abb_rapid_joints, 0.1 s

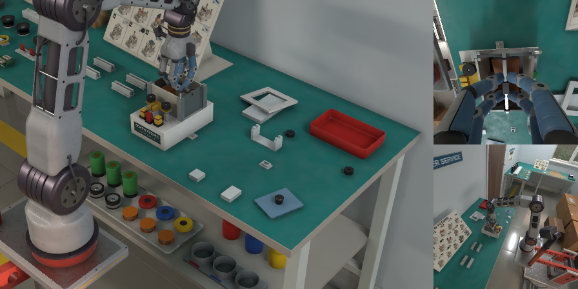R joints -3 8 106 2 68 5, 766 31 133, -4 2 -100, 100 -4 -4, 1, tips 18 -9 146, 18 8 146, -18 9 146, -18 -8 146. Torso joints 156. Base. Camera -389 -1053 1100, 62 51 -59, 64 -76 2
MoveAbsJ [-3.1,8.2,105.8,1.6,68.1,4.6], vmax, fine, tool0;
g_MoveTo 0.6;
Set_thumb [18.0,-8.6,146.1];
Set_index [18.4,8.0,146.4];
Set_middle [-18.4,9.0,145.7];
Set_ring [-18.4,-7.8,145.9];
Set_torso [155.5];
Set_base [0.0,0.0,0.0];

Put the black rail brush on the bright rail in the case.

MoveAbsJ [-3.1,8.3,106.0,1.6,67.8,4.6], vmax, fine, tool0;
g_MoveTo 0.0;
Set_thumb [17.8,2.5,141.3];
Set_index [19.4,-7.7,138.7];
Set_middle [-17.4,-5.0,139.7];
Set_ring [-17.4,6.3,138.9];
Set_base [0.0,0.1,0.0];
